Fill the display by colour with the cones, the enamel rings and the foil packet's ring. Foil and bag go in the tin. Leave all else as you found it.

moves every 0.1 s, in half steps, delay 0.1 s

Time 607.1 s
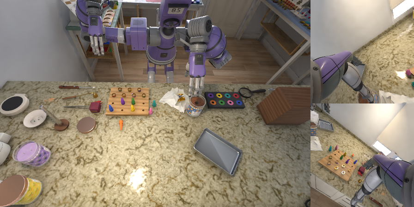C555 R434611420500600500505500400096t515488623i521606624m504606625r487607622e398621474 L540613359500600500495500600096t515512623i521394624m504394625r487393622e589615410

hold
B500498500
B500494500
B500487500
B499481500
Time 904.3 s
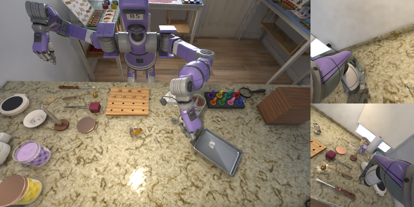C555 R371623403500600500493500400000t513542624i517551625m506545563r490543556e354620483 L536646316499600500443500582009t517470607i518436608m506456570r490459561e563612399

L422504498501456497500t500503500m500500504e407490466
L428512500502456499500e404496469
L436524498500458500500e406506473
L439538496500456500500m500500501e403516479
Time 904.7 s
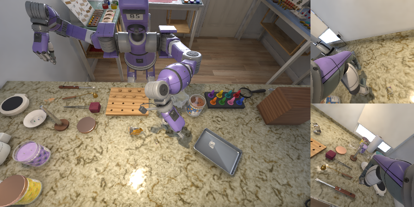C555 R371623403500600500493500400000t513542624i517551625m506545563r490543556e354620483 L520646316500600500420500560019t517477606i517429608m506456573r490460566e544610392

L450550495500460500500
L458560498499462498500
L475560500499470498500
L488550502500478500500
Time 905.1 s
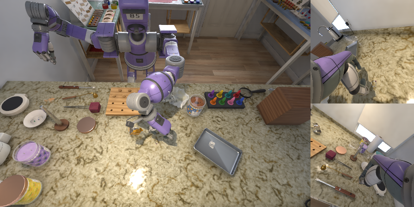C555 R371624403500600500493500400000t513542624i517551625m506545563r490543556e354620483 L509656315500600500406500533020t517477606i517429608m506456574r490460566e525616388

L496540502500486500500
L498526501500492500500
L500514500
hold
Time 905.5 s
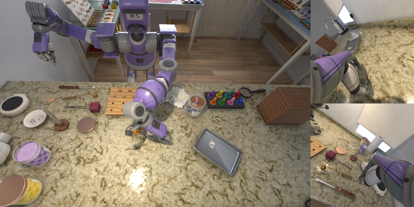C555 R371623403500600500493500400000t513542624i517551625m506545563r490543556e354620483 L507665316500600500402500522020t517477606i517429608m506456574r490460566e519621387

hold
hold
hold
L503518501
L503536501
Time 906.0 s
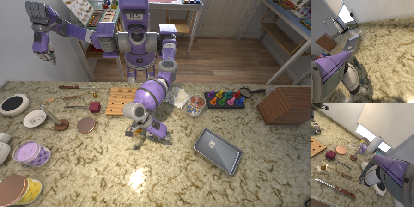C555 R371623403500600500493500400000t513542624i517551625m506545563r490543556e354620483 L507666315500600500402500521020t517477606i517429608m506456574r490460566e519621387

L503544501
L501536502
L500526504
L499518503
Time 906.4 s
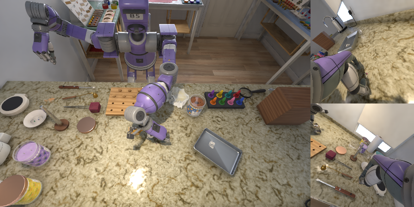C555 R371623403500600500493500400000t513542624i517551625m506545563r490543556e354620483 L508673316500600500402500521020t517477606i517429608m506456574r490460566e521625387

L500512500
L499508498
hold
hold
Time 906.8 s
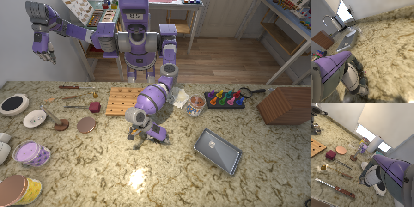C555 R371623403500600500493500400000t513542624i517551625m506545563r490543556e354620483 L508676316500600500402500521019t517477606i517429607m506456574r490460566e521627387

Lt500497500i500502501
Lt501495500i501504501
hold
L498502501i500504501
Li500504500
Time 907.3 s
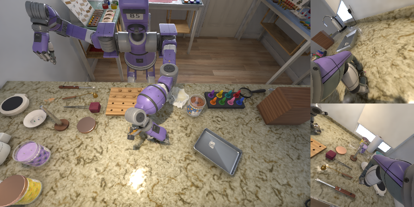C555 R371623403500600500493500400000t513542624i517551625m506545563r490543556e354620483 L508676316500600500402500521014t517473606i518432607m506456574r490460566e521627387

Lt500499500i500505500
Lt500498500
Lt500497500i501504501
L500502500t500497500i501504501
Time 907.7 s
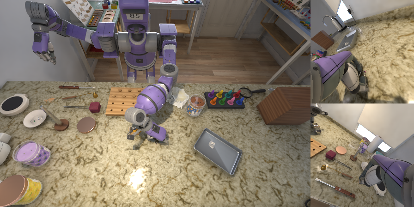C555 R371623403500600500493500400000t513542624i517551625m506545563r490543556e354620483 L508676316500600500402500521010t518471606i518437607m506456574r490460566e521627387

Li500502500
Lt500499499
Lt500497498i500503498m500500497r500500497
L500498500
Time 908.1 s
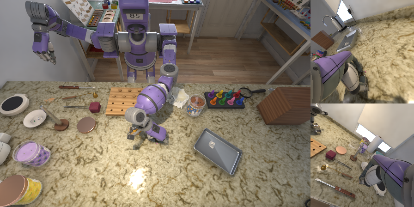C555 R371623403500600500493500400000t513542624i517551625m506545563r490543556e354620483 L508676316500600500402500521008t518470607i518438608m506456574r490460566e521627387

L500490500t501496499i501504499m500500497r500500497
L499482498t500496498i501505498m500500497r500500497
L499480498i501506498m500500497
L498488501t500495498m500500497r500500497
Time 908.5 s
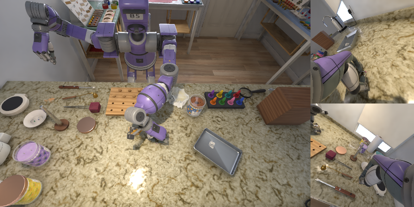C555 R371623403500600500493500400000t513542624i517551625m506545563r490543556e354620483 L508674316500600500402500521008t518470607i518438608m506456570r490460562e521626387

L500496500
Lm500500497r500499497
hold
hold
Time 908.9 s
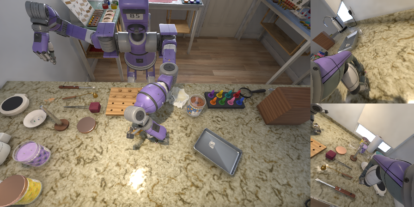C555 R371623403500600500493500400000t513542624i517551625m506545563r490543556e354620483 L507672316500600500402500521007t518470607i518438608m506456567r490460559e521625387

Lm500500497r500499498
L500498500
L501498502
Lm500499499r500499499
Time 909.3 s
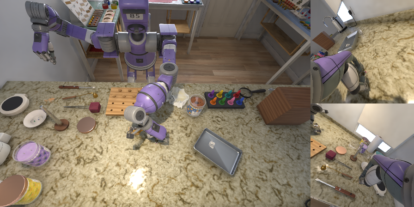C555 R371623403500600500493500400000t513542624i517551625m506545563r490543556e354620483 L507672316500600500402500521008t518470607i518438608m506456564r490458556e521625387

L500500500
hold
hold
L501482502500502500500
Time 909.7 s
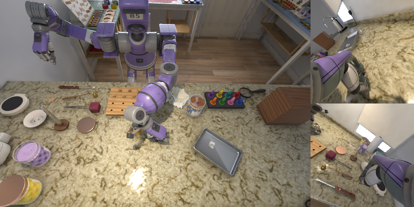C555 R371623403500600500493500400000t513542624i517551625m506545563r490543556e354620483 L507672316500600500402500521008t518470607i518438608m506455563r490457556e521625387

L508460502500506500500
L537436505500510500500
L566426510500516500500
L594432520500522500500
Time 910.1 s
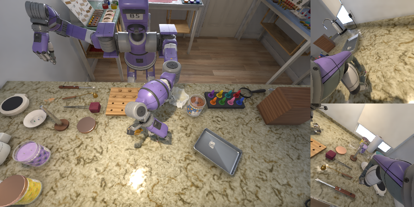C555 R371624403500600500493500400000t513542624i517551625m506545563r490543556e354620483 L510664317500600500403500525008t518470607i518438608m506455563r490457556e526621387

L615442529500526500500e641466536
L624456538503528501500e643474551
L627466543503530501500e639484564
L625478547501532502500e630496574
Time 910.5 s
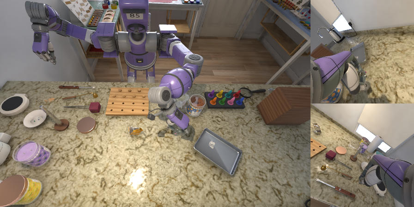C555 R371623403500600500493500400000t513542624i517551625m506545563r490543556e354620483 L533652322500600499409501542008t518470607i518438608m506455563r490457556e554614394

L618484548500532500500
L624494554500534500500
L623500557501534502500
L622502562503534501500
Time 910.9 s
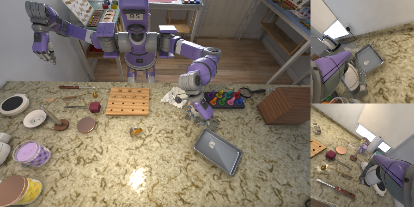C555 R371623403500600500493500400000t513542624i517551625m506545563r490543556e354620483 L559648332500600499422501563008t518470607i518438608m506455563r490457556e580615411

L617502567502532499500e574520613
L617500571500532500500e562518616
L619498575500532500500e550522614
L618500577500532500500e537524612
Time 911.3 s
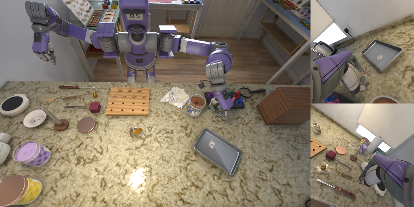C555 R371623403500600500493500400000t513542624i517551625m506545563r490543556e354620483 L584649346500600500440500580008t518470607i518438608m506455563r490457556e596620435

L614506578500530500500
L600508573501526502500
L587510569500522500500
L574512567500518500500
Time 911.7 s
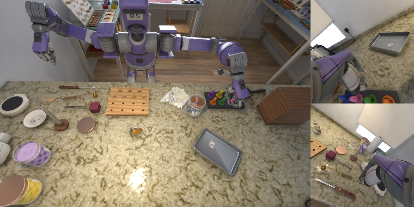C555 R371623403500600500493500400000t513542624i517551625m506545563r490543556e354620483 L608650362500600500459500591008t518470607i518438608m506455563r490457556e602625456

L555514557500512500500
L537514539502508499500
L518514522
hold
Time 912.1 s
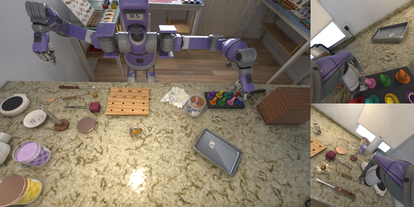C555 R371623403500600500493500400000t513542624i517551625m506545563r490543556e354620483 L620652374500600500468500595008t518470607i518438608m506455563r490457556e603627468

L501504502
hold
hold
L499514498
L497526499
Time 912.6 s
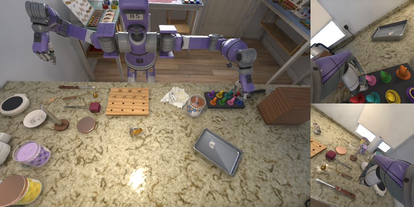C555 R371623403500600500493500400000t513542624i517551625m506545563r490543556e354620483 L621653375500600500468500595008t518470607i518438608m506455563r490457556e603628469

L497532499
L499530498
L499526498
L498522501
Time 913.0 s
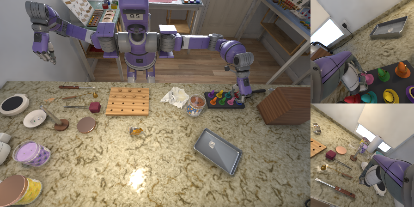C555 R371623403500600500493500400000t513542624i517551625m506545563r490543556e354620483 L621659375500600500468500595008t518470607i518438608m506455563r490457556e603628470

L498516501498502501500
L500510500
L500506500500500500500
hold
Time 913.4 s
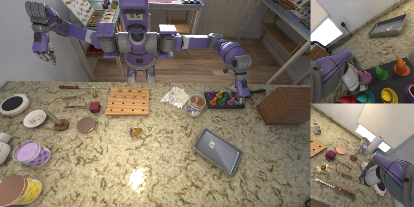C555 R371623403500600500493500400000t513542624i517551625m506545563r490543556e354620483 L620663375500600499469500595008t518470607i518438608m506455563r490457556e603628471

hold
hold
L500504500t500498499i500503499
L500508500t501500500i500501500
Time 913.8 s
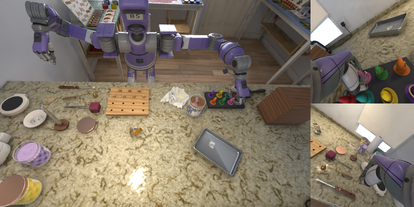C555 R371623403500600500493500400000t513542624i517551625m506545563r490543556e354620483 L620663375500600500469500595008t518470607i518438608m506455563r490457556e603628471

Lt500501500i500499500
L501496502t500502500i500498500
L500480500t500503500i500497500
L501460497t499507501i499493500m500501504r500501504
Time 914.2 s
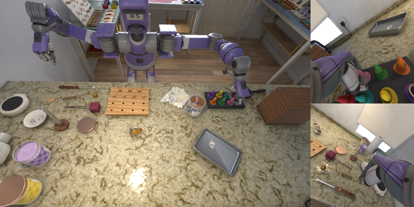C555 R371623403500600500493500400000t513542624i517551625m506545563r490543556e354620483 L620664375500600500469500595009t518470607i518438608m506455563r490457556e603628471

L497438495t499506499i499493499m500501506r500503506
L490424494t499504499m500500507r500502508
L469430489m500500506
L449452484i500499500m500500505r500500504
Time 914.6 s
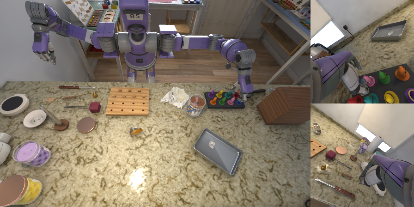C555 R371623403500600500493500400000t513542624i517551625m506545563r490543556e354620483 L619652374500600499469500595019t517477607i517430607m506456568r490460561e603627468

L437476479m500501504
L439494478r500500502
L452508482
L472514490
